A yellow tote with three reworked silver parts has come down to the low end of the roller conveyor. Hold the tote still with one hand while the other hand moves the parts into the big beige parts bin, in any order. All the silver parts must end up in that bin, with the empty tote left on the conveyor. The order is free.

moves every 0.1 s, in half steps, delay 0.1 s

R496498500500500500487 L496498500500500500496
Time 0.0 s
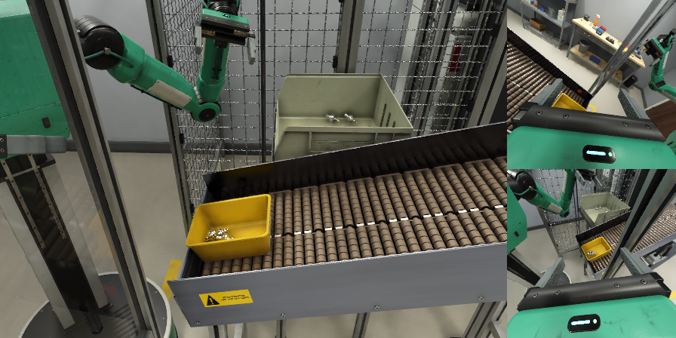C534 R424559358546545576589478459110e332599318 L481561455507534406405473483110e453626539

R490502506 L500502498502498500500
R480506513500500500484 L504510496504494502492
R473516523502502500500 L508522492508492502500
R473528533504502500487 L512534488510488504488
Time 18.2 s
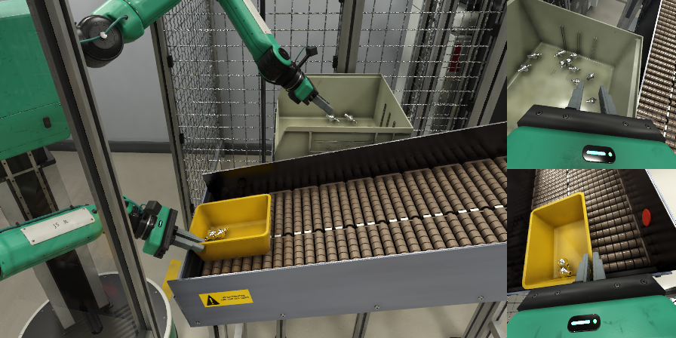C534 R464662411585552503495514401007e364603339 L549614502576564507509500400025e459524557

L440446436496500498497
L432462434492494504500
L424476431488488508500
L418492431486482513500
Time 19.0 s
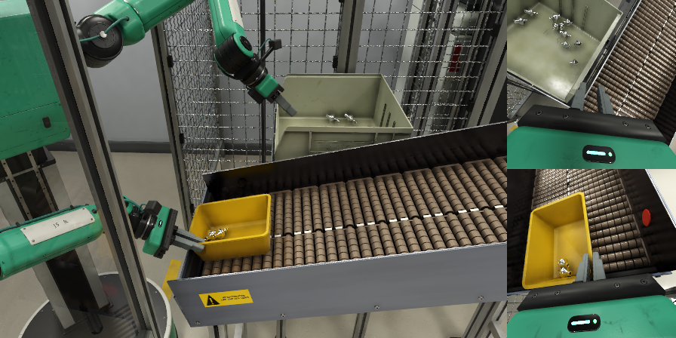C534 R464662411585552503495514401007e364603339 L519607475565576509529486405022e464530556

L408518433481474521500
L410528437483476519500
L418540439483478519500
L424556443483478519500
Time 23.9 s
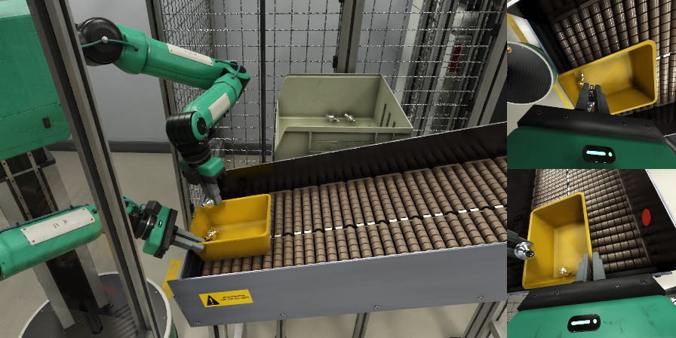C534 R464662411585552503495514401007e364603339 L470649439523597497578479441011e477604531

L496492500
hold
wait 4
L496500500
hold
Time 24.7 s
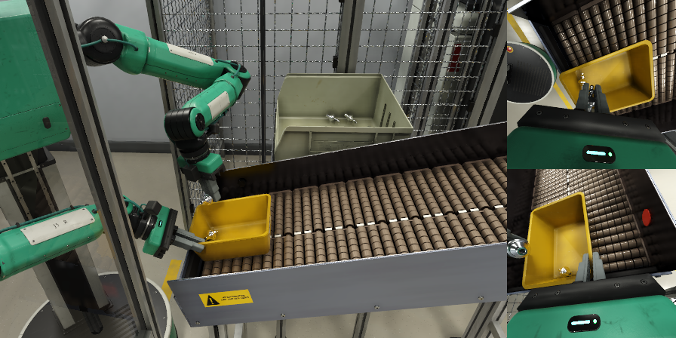C534 R464662411585552503495514401007e364603339 L469648439523597497578480441011e478604530

hold
hold
L506484506502502498500e508482502
L515470515506506494500
L525454523508510490500
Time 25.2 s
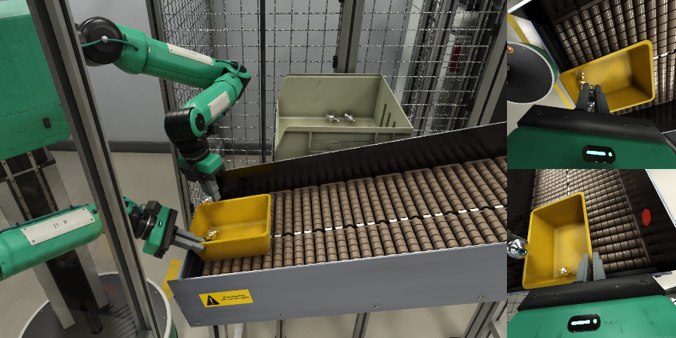C534 R464662411585552503495514401007e364603339 L471646440524597498577479440011e479600531

L535442529510514488500
L547428538512516486500
L558418544515518485500
L560414548517520483500
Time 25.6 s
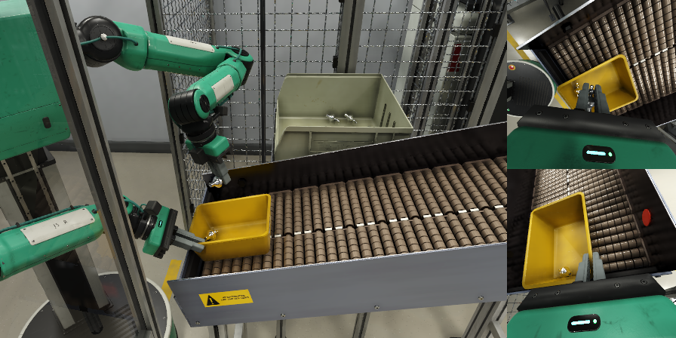C534 R464662411585552503495514401007e364603339 L480634446533594502569478431011e481587536

L560414550517520483500
L562422552517520483500
L564432554517520481500
L568444560517522481500
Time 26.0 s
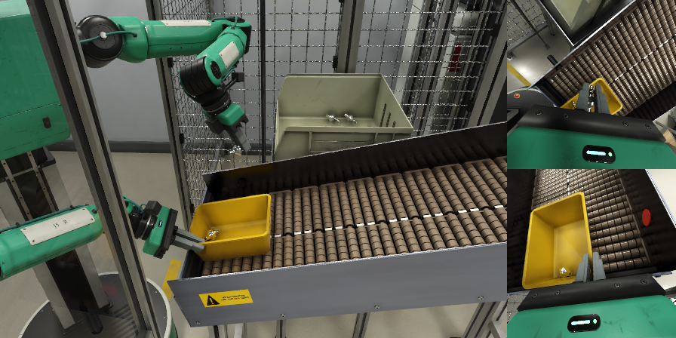C534 R464662411585552503495514401007e364603339 L492619456544590507556479420011e480571544

L568456566517522481500
L572468571519524479500
L575476573519524479500
L577480575519524479500
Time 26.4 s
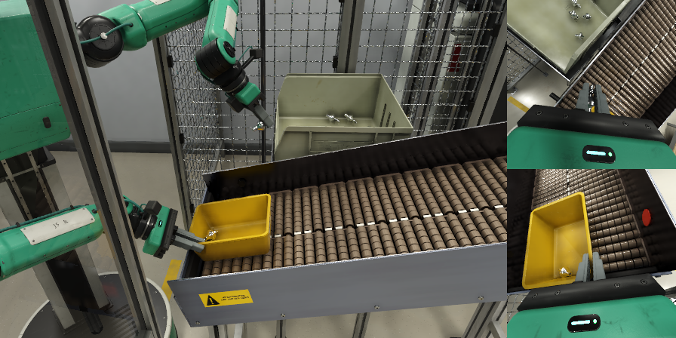C534 R464662411585552503495514401007e364603339 L508609469558581510539483410011e470540553

L577482575519524479500
L575486573519524481500
L575490573517522481500
L569502573515518485500
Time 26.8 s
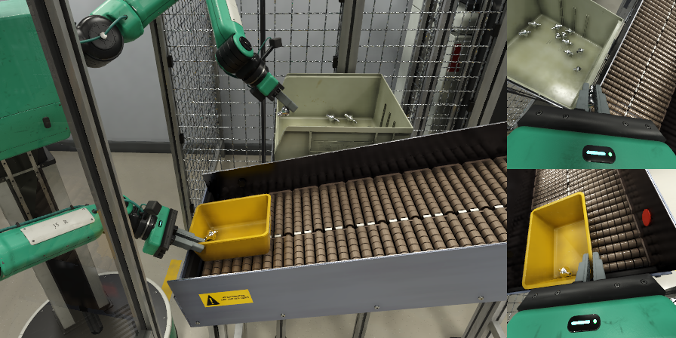C534 R464662411585552503495514401007e364603339 L526606485571570509520492402011e459522556

L565516572510512490500
L555534572506504498500
L551548574504498502500e514512497
L544562570502494506500
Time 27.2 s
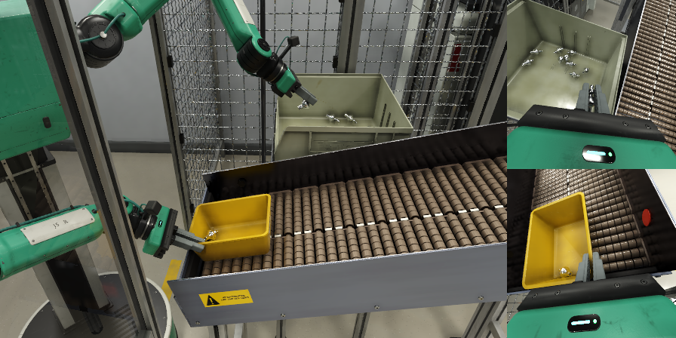C534 R464662411585552503495514401007e364603339 L542611502576564508511499401011e456519557

L538572565500492510500
L534576557498492510500
L530580549498492510500
L529590537500492508500
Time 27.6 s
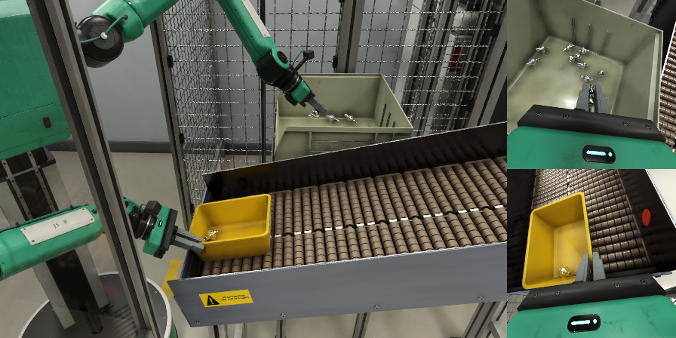C534 R464662411585552503495514401007e364603339 L551627516571569511516500401011e462528556

L525594525500494506500
L520588511498496504500
L514576506
L506562502500498502500
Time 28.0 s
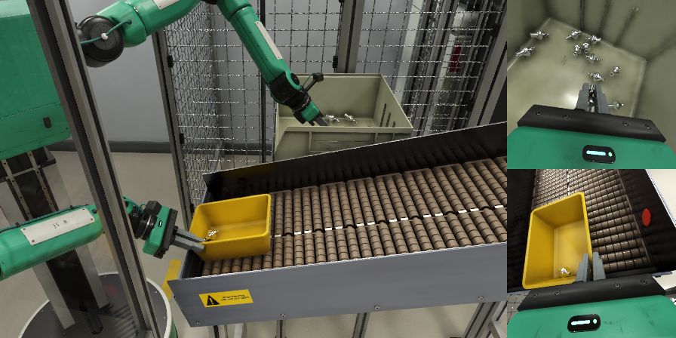C534 R464662411585552503495514401007e364603338 L557647520567573513520499402011e470542555

L500544502
L498526500
L498514500500500500522
hold
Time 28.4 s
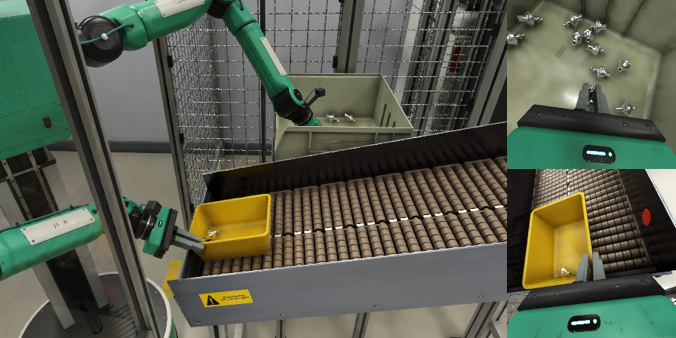C534 R464662411585552503495514401007e364603339 L558656521567573514520500402011e472548553

hold
hold
hold
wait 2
L492488500
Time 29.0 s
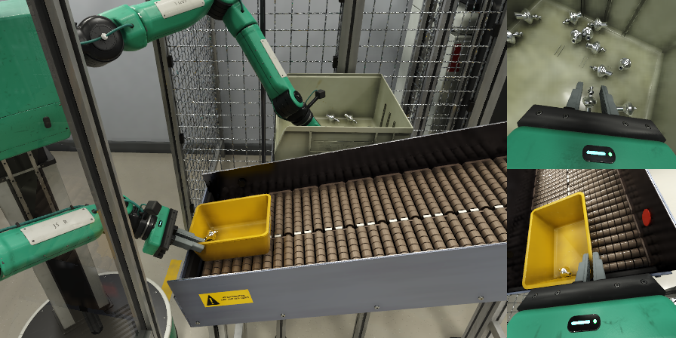C534 R464662411585552503495514401007e364603339 L558657521567573514520500402033e472548553

L488476498
L486458496
L484444495500500498500
L480424495500502496500e480442503
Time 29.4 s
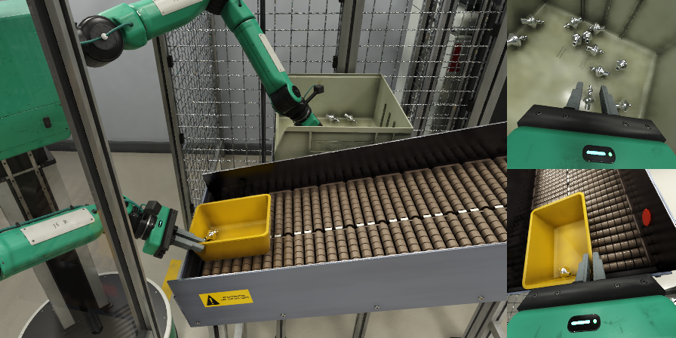C534 R464662411585552503495514401007e364603339 L556651520567573514520500402033e470544554

L476412491500504496500
R496498500 L475402479500506496500
L475400467500506494503
L474404455502508492500
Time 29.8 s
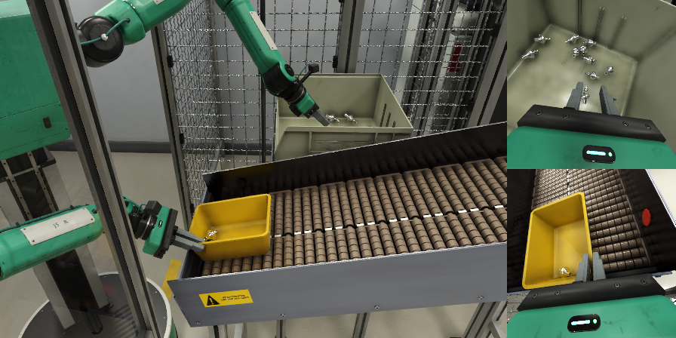C534 R464662411585552503495514401007e364603339 L551630516570570511516499401036e462527556

L472410445502508490493
L466416435500508490500e480466499
L458424430500508492500
L451440426498506496500
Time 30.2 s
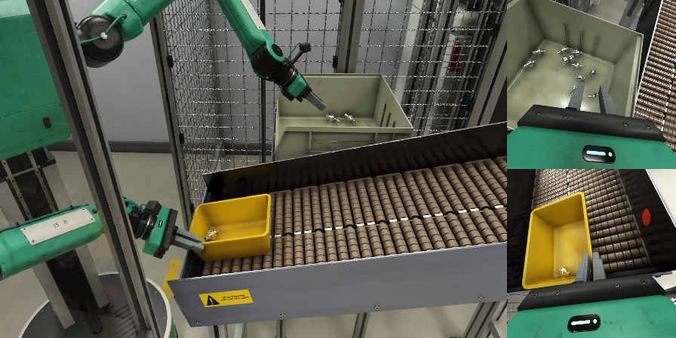C534 R464662411585552503495514401007e364603339 L544612502575566508510500401029e457519556

L447456426496500500500
L439474426494494506500e514510497
L427488423490490512503e524520493
L417500425487486516500e532536493
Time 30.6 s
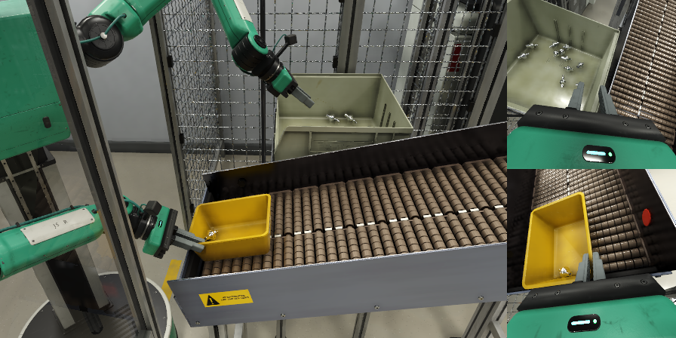C534 R464662411585552503495514401007e364603339 L533606488573568507513496401029e457519556

L413508427485484517496e540552493
L408512429485484519500e546568490
L408512429485484521500e550586488
L412514429487484522500e559610480
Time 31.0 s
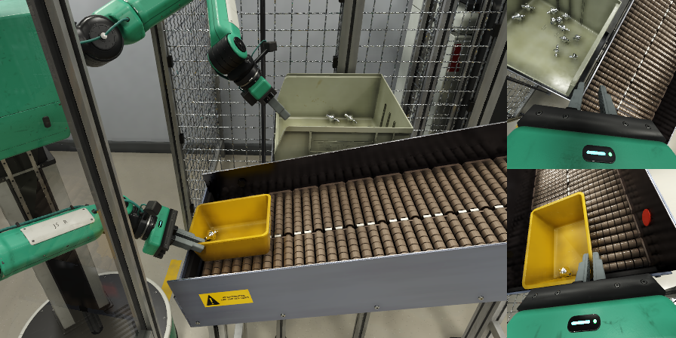C534 R464662411585552503495514401007e364603339 L514608473563578507525489404029e465529555

L412520431487482520500
L414534435487482520500
L418548441487484520500
L424560445487486518500
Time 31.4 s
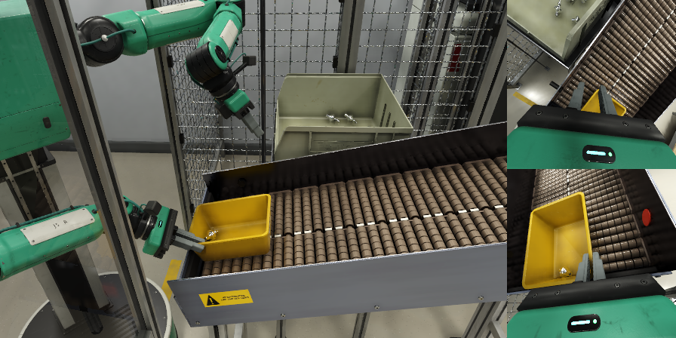C534 R464662411585552503495514401007e364603339 L494615457547588506540485410029e479567546

L426566447487486516500
L426576451487486516500e504616446
L432578456489486516500e498594456
L431580458489486516500e490590458
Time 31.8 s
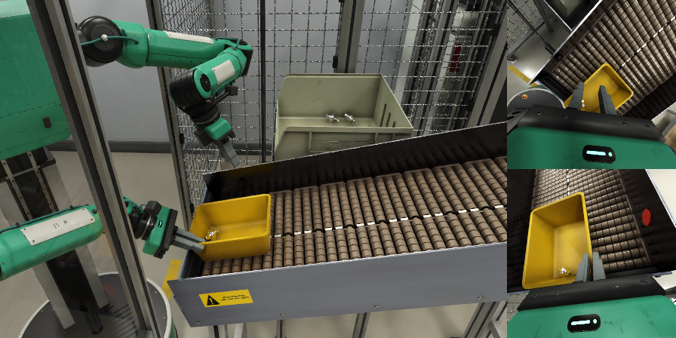C534 R464662411585552503495514401007e364603339 L479631447536593503552482416029e480592535

L431582458489488516500
L443580462490490514500
L455576470492490512500
L467568477494492510500
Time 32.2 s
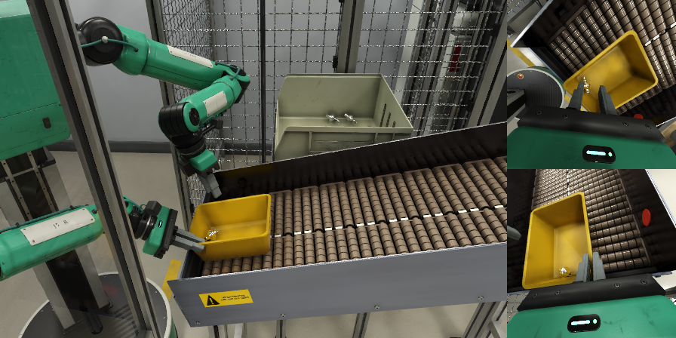C534 R464662411585552503495514401007e364603339 L468647439527596499559482421029e477606529

L479556485496496506500
L490542492496498504500
L498528496
L500514498
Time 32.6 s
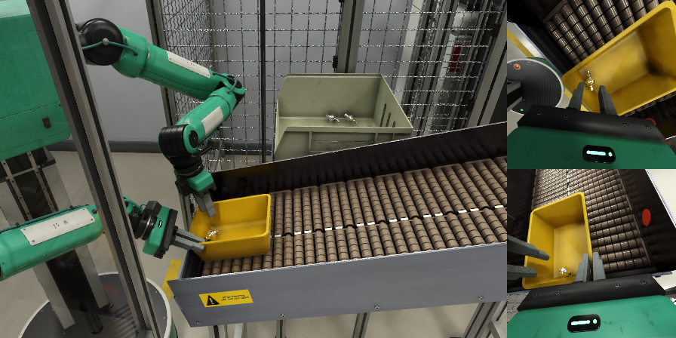C534 R464662411585552503495514401007e364603339 L465659436523597497563483424029e472614528

hold
hold
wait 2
L500508502500494500497
L502518504498490500493
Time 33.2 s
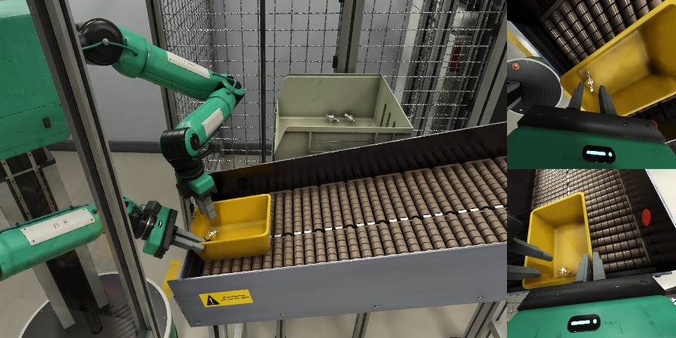C534 R464662411585552503495514401007e364603339 L465660436523597497563483424029e472614528

L504530506496486500500
L506538508496484500500
L506542504498488500500
L506538502500494500500
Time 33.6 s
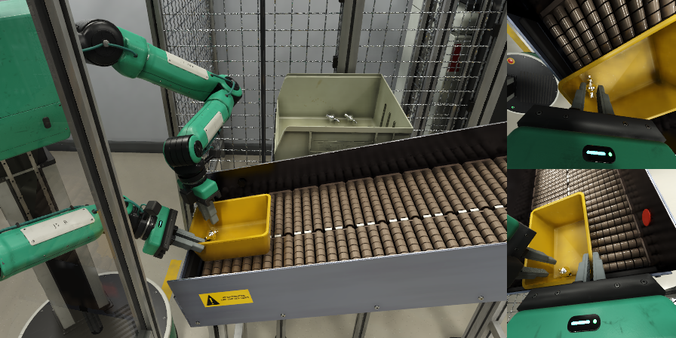C534 R464662411585552503495514401007e364603339 L467666438522597497570482431022e470615531

L506532500
L506526502500498498503
L502522502
L500520502
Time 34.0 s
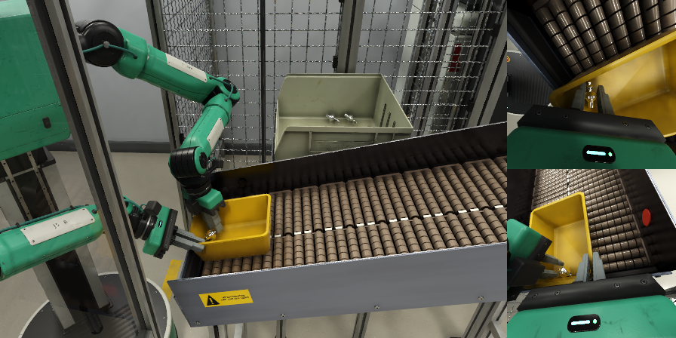C534 R464662411585552503495514401007e364603339 L469674438523597498572482433025e468618531

L500516500498500500495
L500510498
L500504500500500500500
hold
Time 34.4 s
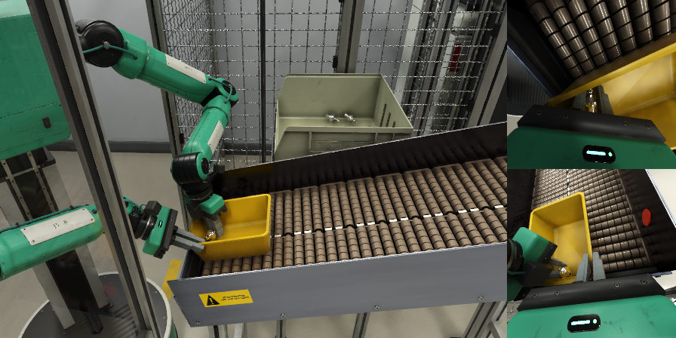C534 R464662411585552503495514401007e364603339 L469678438523597497572481433020e467618531

L498500500500500500481
hold
hold
hold
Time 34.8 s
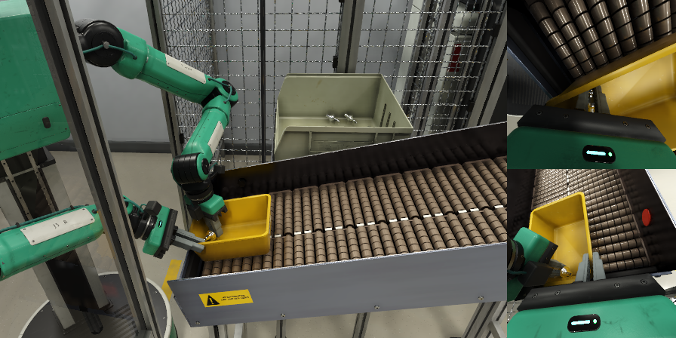C534 R464662411585552503495514401007e364603339 L469678438522597498572482433011e467618531

L498496500
L496488500
L492474500
L488460502
L486444501
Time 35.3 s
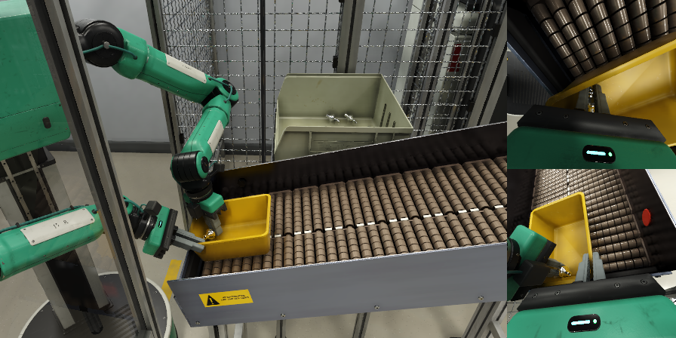C534 R464662411585552503495514401007e364603339 L468674438522597497572482433011e468617531

L484430501e518480495
L482424501
L478422501
L480430501
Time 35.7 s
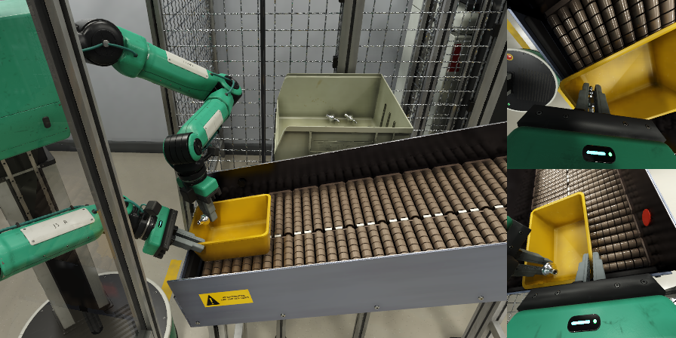C534 R464662411585552503495514401007e364603339 L465660438523597497572481433011e471613530

L486444501
L490464502
hold
hold
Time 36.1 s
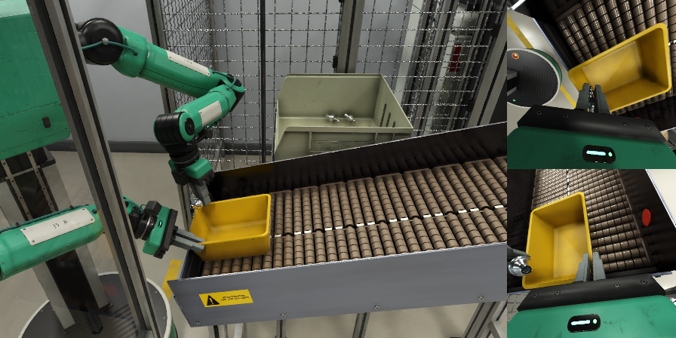C534 R464662411585552503495514401007e364603339 L463650438523597497572481433011e473613528

hold
L506486508502502498500
L519472517504506494500
L531458527506508492500
